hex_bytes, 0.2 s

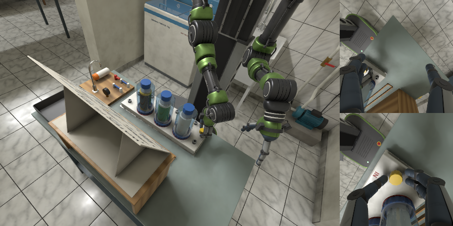R 253 691 491, 1 100 0, 10 0 -99, 36, tips 0 -27 145, 12 26 146, -12 26 146. L 394 543 336, 0 100 0, 4 0 -100, 126, tips 0 75 145, 12 -73 147, -12 -73 147. Base. Camera 750, 9 76 65, 99 -12 0

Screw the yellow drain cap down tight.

7FC7FA8017F280B44CB5F800800800800800800800800800800800800800800800000800800800800800800800800800800800800
